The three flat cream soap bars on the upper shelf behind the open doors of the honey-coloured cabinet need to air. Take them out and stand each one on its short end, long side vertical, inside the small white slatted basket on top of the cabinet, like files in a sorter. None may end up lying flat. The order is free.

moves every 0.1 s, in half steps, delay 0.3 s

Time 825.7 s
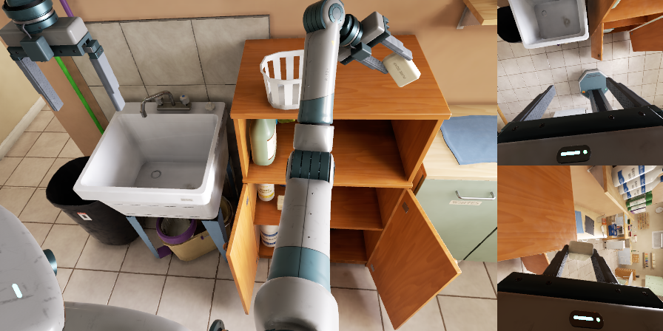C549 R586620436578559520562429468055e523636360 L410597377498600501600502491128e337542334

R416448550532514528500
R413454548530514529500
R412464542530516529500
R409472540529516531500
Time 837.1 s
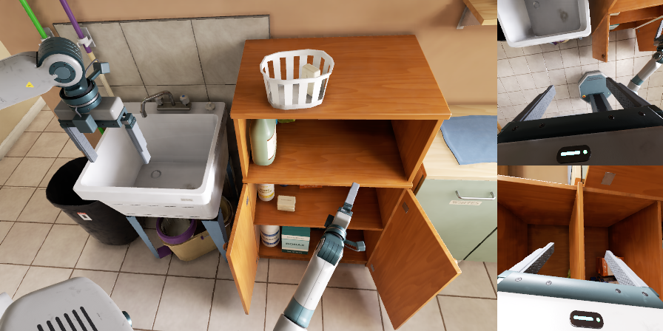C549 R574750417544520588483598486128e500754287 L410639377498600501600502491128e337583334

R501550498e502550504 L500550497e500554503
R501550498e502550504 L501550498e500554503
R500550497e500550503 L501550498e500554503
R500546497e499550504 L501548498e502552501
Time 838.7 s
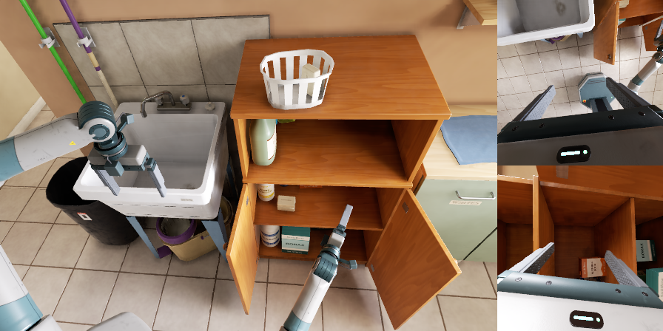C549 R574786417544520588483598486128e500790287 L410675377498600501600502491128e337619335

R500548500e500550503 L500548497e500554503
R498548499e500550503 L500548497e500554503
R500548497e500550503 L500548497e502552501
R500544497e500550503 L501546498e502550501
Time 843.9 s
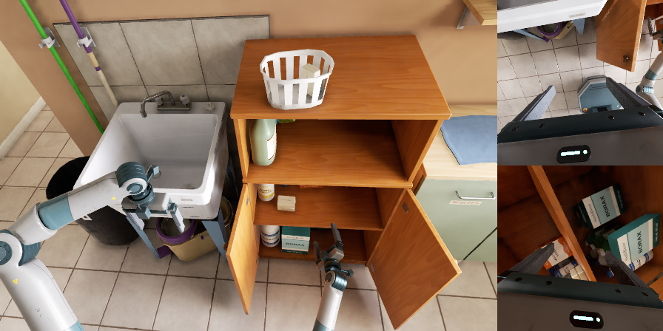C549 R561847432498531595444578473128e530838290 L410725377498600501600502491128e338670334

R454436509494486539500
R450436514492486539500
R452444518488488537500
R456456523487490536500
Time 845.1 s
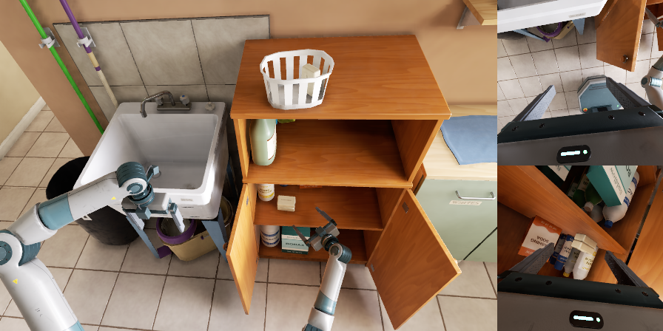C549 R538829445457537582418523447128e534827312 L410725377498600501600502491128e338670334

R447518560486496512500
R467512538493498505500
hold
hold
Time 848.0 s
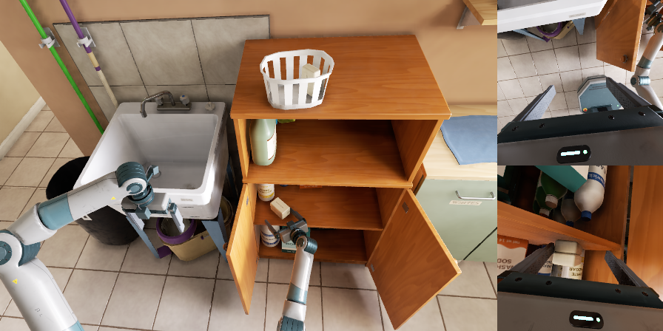C549 R507841454459543580411500454128e513826319 L410725377498600501600502491128e337670334

R512478514500480500500
R510480513500480500500
R508480512500482500500
R507482511500482500500
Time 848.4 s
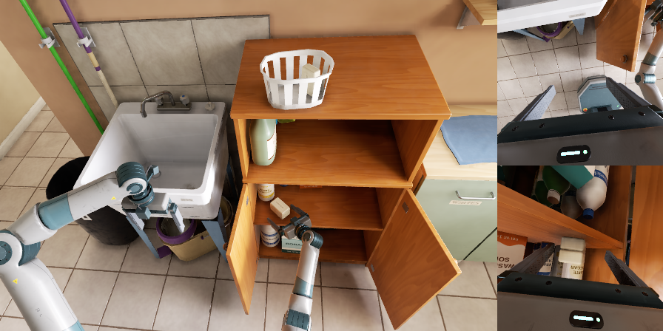C549 R510838458451543576416500446128e520821325 L410725377498600501600502491128e337670334

R505484507500484500500
R502486504
R500492500
hold
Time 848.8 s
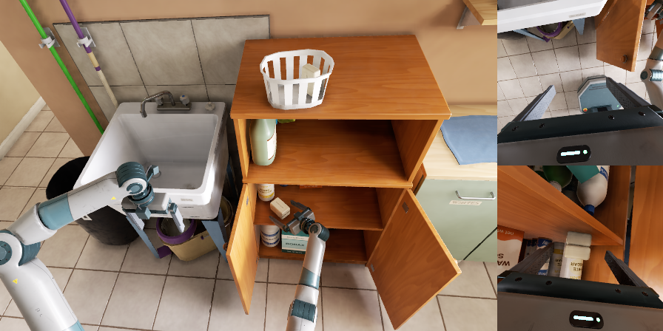C549 R511835460443543570423500437128e525814331 L410725377498600501600502491128e337670334

hold
hold
R499498504502500501460
R498498506502502501460
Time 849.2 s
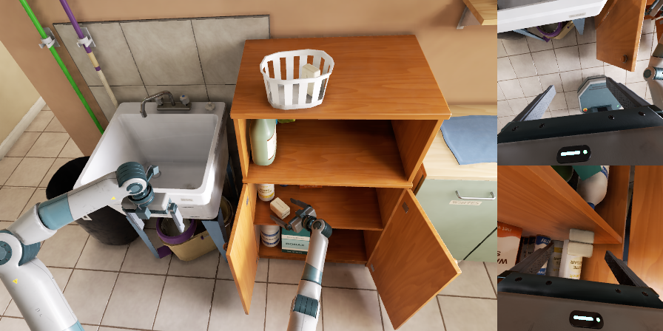C549 R512834461440543567426500433128e527811334 L410725377498600501600502491128e337670334

R498498506502502501460
R497498503500502500460
R500498500500500500460
R498496499500500500490
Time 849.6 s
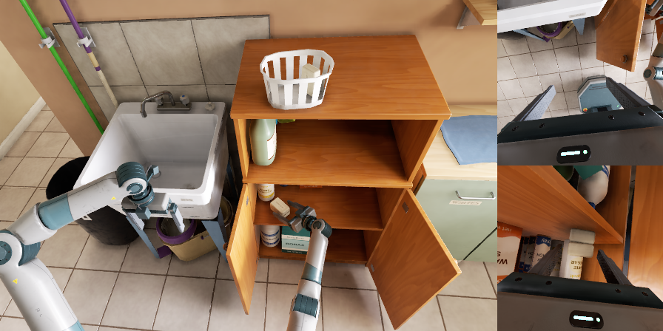C549 R511834461440542568425500434075e527810334 L410725377498600501600502491128e337670334

R500496497500500500490
R498496499500500500490
hold
R501494498
R509480489
R520462478
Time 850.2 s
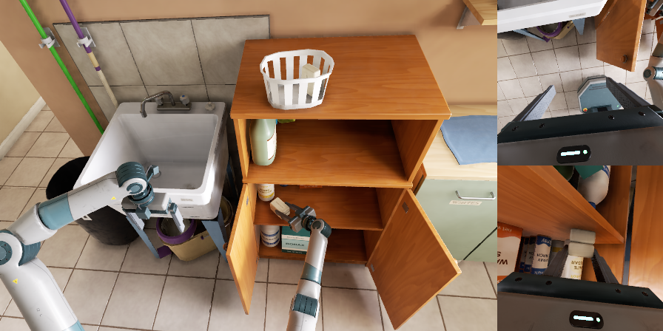C549 R511834462440542568425500434055e527810334 L410725377498600501600502491128e337670334

R534444461501500498500
R547430445501496496500
R552418432502492488500
R551412423503486480500
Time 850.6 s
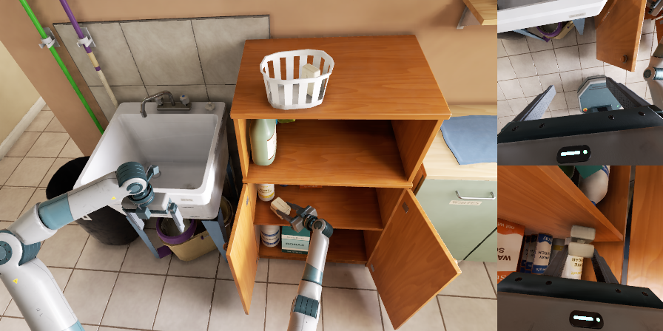C549 R513831460440542568425500434055e527811333 L410725377498600501600502491128e337670334

R550414422505482471500
R546416424506478467500
R542422429507478462500
R537422435509476463500
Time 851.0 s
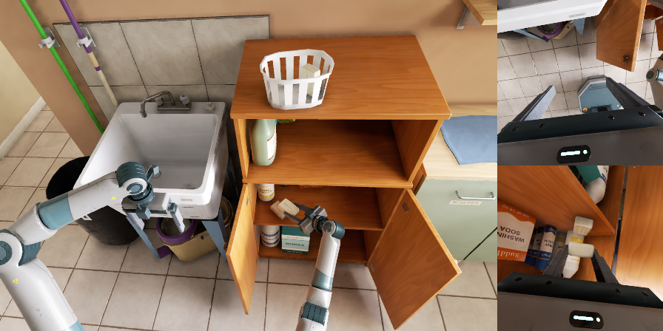C549 R522817448441547566428507431055e534814328 L410725377498600501600502491128e337670334

R535424441510476462500
R532424444510476462500
R533424447512476463500
R533424447512476463500
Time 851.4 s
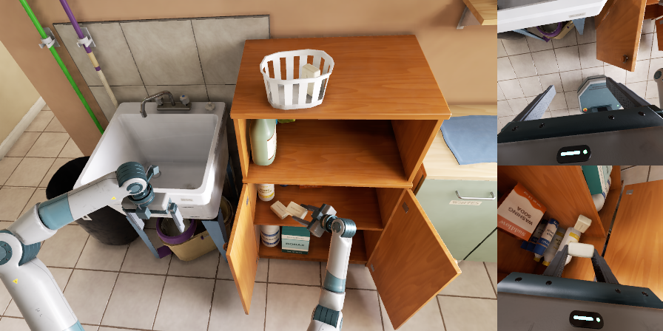C549 R530804436445557561441525423055e546811325 L410725377498600501600502491128e337670334

R535422446514478463500
R539418444514480463500e577448485
R544414443516480464500e590440475
R545412444516482464500e596432467
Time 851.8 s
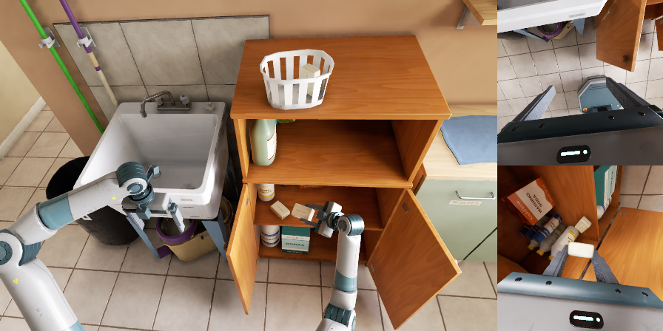C549 R536791427451565558460542419055e556804325 L410725377498600501600502491128e337670334

R542424451515486471500e584436465 L500498497
R534438464513490477500e562452470
R522462476
hold
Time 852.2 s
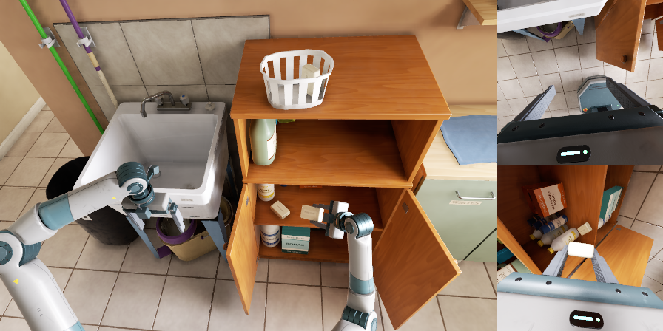C549 R544775416461570560482558421055e574792320 L410725377498600501600502491128e338670334

R501492496501498498500
R501496498501500498500
hold
hold
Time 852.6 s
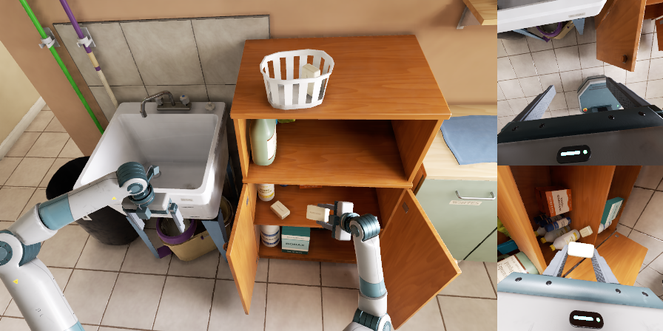C549 R547771414463570561487562422055e578788317 L410725377498600501600502491128e338670334

R498494499 L497496497
R498488499e499490502 L497490497e499492502
R498480499e497482500 L497480497e499482502
R497470497e498474499 L500472497e500474503
R497464497e497468500 L500466497e500468503
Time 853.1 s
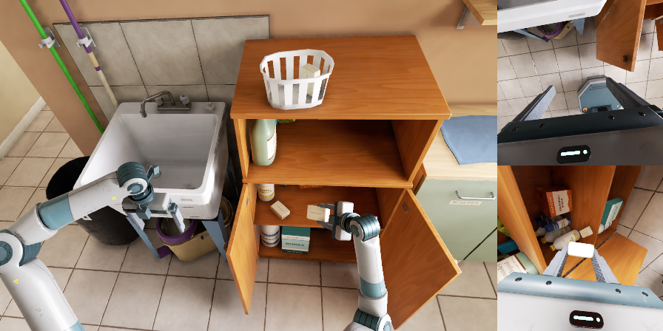C549 R547771414463570561488562422055e579788317 L410725377498600501600502491128e338670334

R498456499e499460502 L498460499e502462504
R498448499e499452502 L498450499e500456503
R500442497e500446503 L498444499e503450503
R500436497e499442504 L500436497e503448503
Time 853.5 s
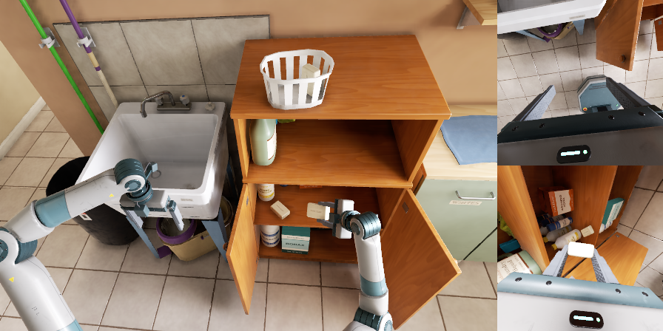C549 R547767414463570561488562422055e579784317 L410721377498600501600502491128e337666334

R500434497e498442506 L500436497e503446503
R498436499e499444504 L498438499e502448501
R498442499e497448503 L498446499e502450501
R498446499e499450502 L497448497e500452503
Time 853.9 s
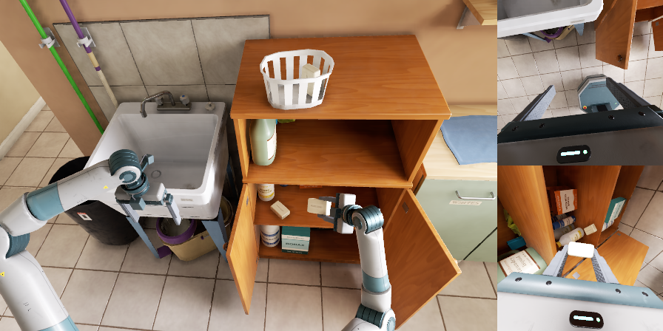C549 R547758414463570561488562422055e579775317 L410711377498600501600502491128e338657334

R498446499e499450502 L500448497e500452503
R498448499e497452500 L500450497e500452503
R498446499e499450502 L498450499e500452503
R498448499e497452500 L497450497e500452503
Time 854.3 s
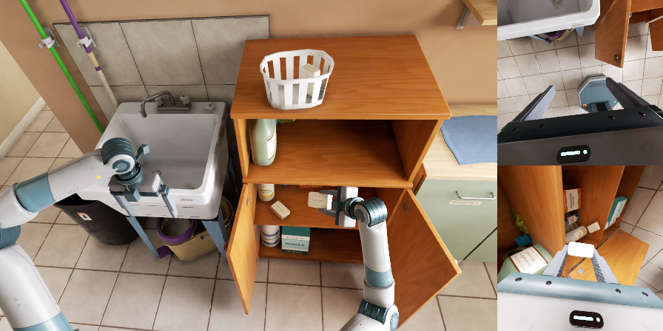C549 R547747414463570561488562422055e579765318 L410701377498600501600502491128e338648334

R500446497e499450502 L497448497e500452503
R500446497e499450502 L497448497e500452503
R498448496e499450502 L500448497e502452504
R498444499e499448502 L500446497e502452504
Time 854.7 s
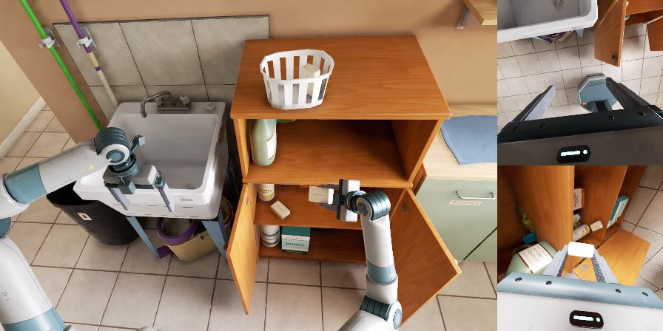C549 R547739414463570561488562422055e579756318 L410692377498600501600502491128e338639334

R498446499e499448502 L498448499e502452504
R498446499e499450502 L498448499e500452503
R497448497e499452502 L497450497e500452503
R497448497e499452502 L497450497e500452503
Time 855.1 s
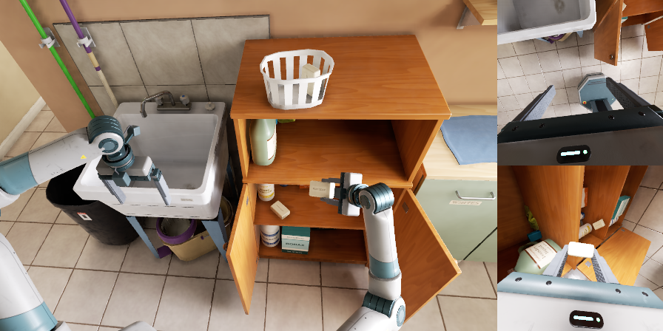C549 R547730414463570561488562422055e579747318 L410683377498600501600502491128e338630334

R500446497e499450502 L497450497e500452503
R500448497e499450502 L500450497e502452504
R500444497e497448503 L500446497e502452504
R498446499e497450503 L500446497e502450504
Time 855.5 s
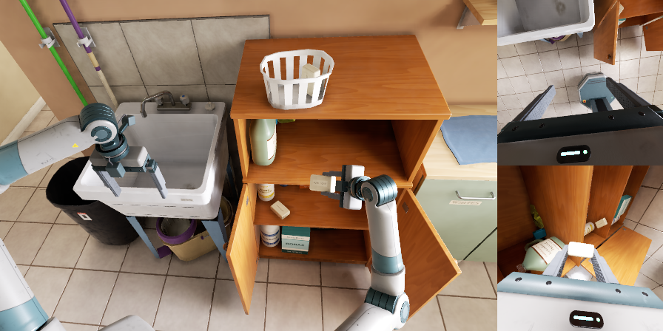C549 R547721414463570561488562422055e579739318 L410675377498600501600502491128e338621334

R498442499e497448503 L498444499e502450504
R497444497e499448502 L497448497e500450503
R497444497e499448502 L497446497e500450503
R497444497e499448502 L497446497e500450503
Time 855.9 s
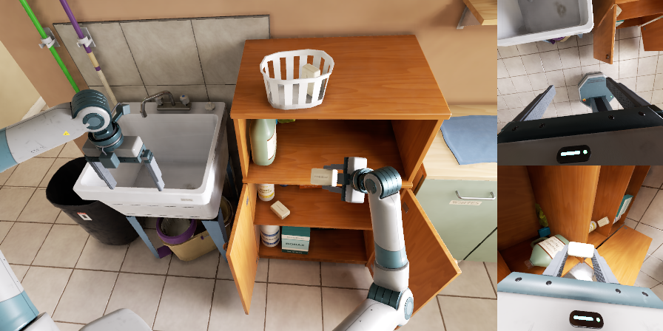C549 R547711414463570561488562422055e579727318 L410664377498600501600502491128e338610334

R500446497e499450502 L500448497e502450504
R500446497e499450502 L500448497e502450504
R500446497e499450502 L500448497e502452504
R498446499e497450503 L497448497e502452504
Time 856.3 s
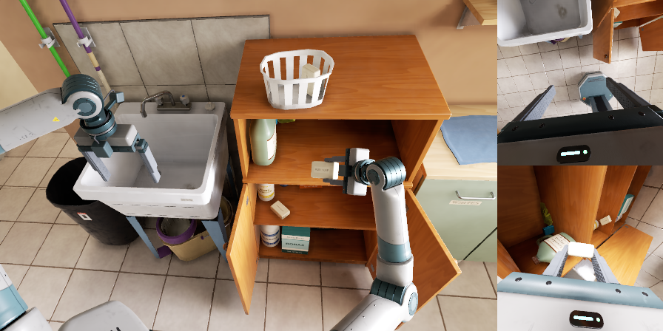C549 R547703414463570561488562422055e579720318 L410656377498600501600502491128e338603334

R497446497e497450503 L497448497e500452503
R497444497e497448503 L497446497e500452503
R497444497e499448502 L497448497e502450504
R500444497e499448502 L498446499e502450504
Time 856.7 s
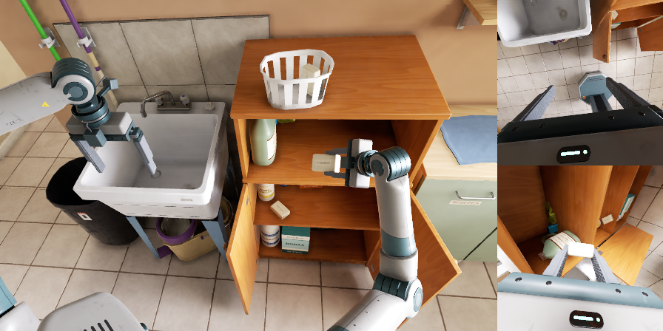C549 R547693414463570561488562422055e579709318 L410646377498600501600502491128e338592334

R500444497e499448502 L500446497e502450504
R500446497e497450503 L500446497e502450504
R497448497e499450502 L498450496e502452504
R497452497e497454500 L497454497e500454503
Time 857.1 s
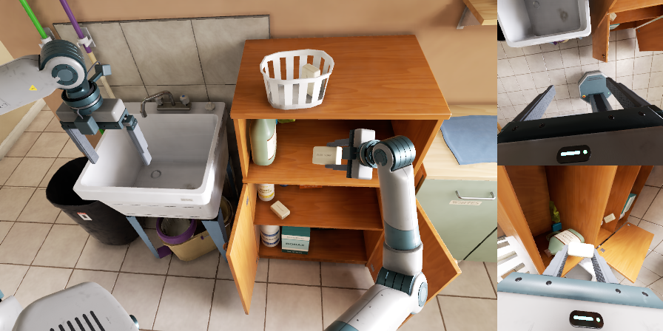C549 R547685414463570561488562422055e579702318 L410638377498600501600502491128e338585334

R497458497e497458497 L497460497e499456504
R498464499e497464497 L497466497e499462504
R498472499e497474500 L497474497e501474506
R498482496e499484502 L497484497e502486504
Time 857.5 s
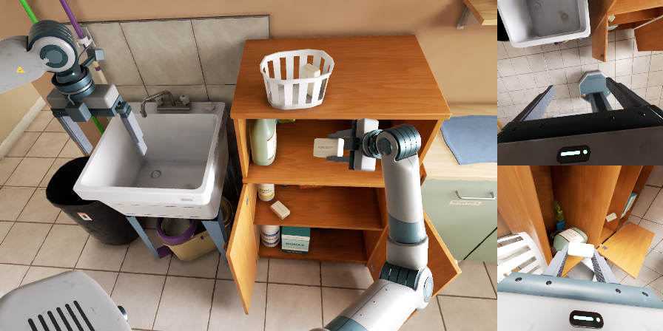C549 R547676414463570561488562422055e579694317 L410630377498600501600502491128e338576334

hold
hold
R498494499
hold
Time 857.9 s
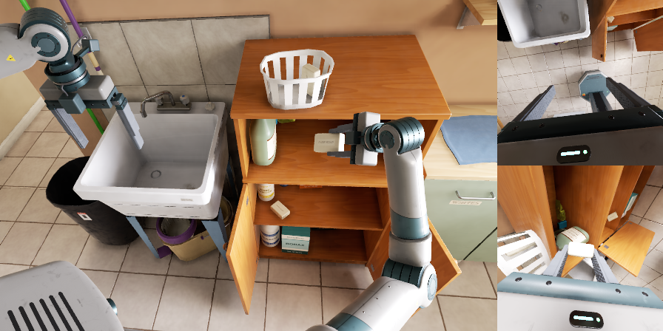C549 R547672414463570561488562422055e579689317 L410625377498600501600502491128e337570334

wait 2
R498494496 L500496497
R498486496e497492503 L500488497e502494504
R498476496e497480503 L498478496e502482504
R497462497e497464503 L497464497e500468503
R497448497e499454504 L497452497e502458504
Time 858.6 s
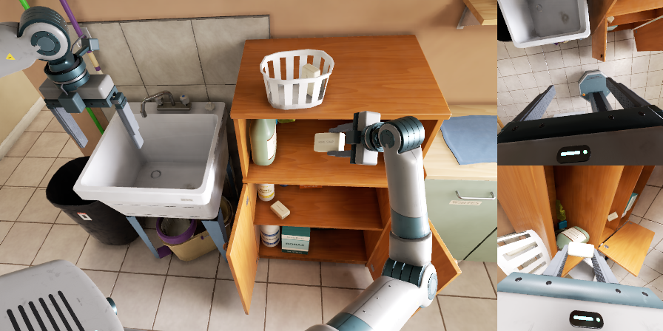C549 R547671414463570561488562422055e579688317 L410625377498600501600502491128e337570334

R497436497e499444507 L497438497e505452504
R500436497e498442509 L498436496e505450504
R500440497e498446506 L498442496e503450503
R500444497e497450503 L498448496e502452504
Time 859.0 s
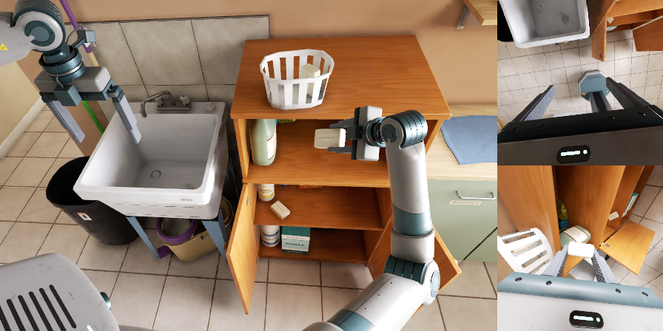C549 R547666414463570561488562422055e579683317 L410620377498600501600502491128e337565334

R497448497e499452502 L497452497e502452504
R497448497e497450503 L497450497e502452504
R497448497e497450503 L497448497e502452504
R497448497e497450503 L500448497e502452504
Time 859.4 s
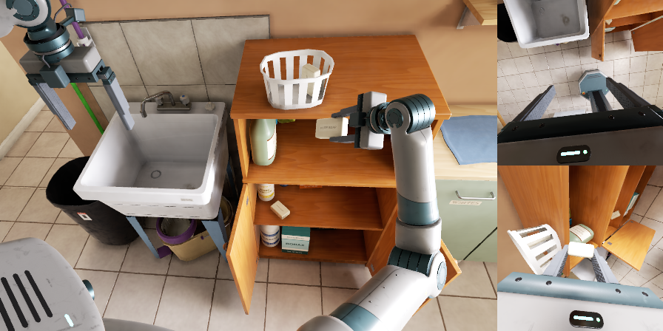C549 R547656414463570561488562422055e579673318 L410609377498600501600502491128e338556334

R498448496e497450503 L500448497e502452504
R500448497e499450502 L498450496e502452504
R500444497e497448503 L497448497e502452504
R498444499e497448503 L497446497e502452504
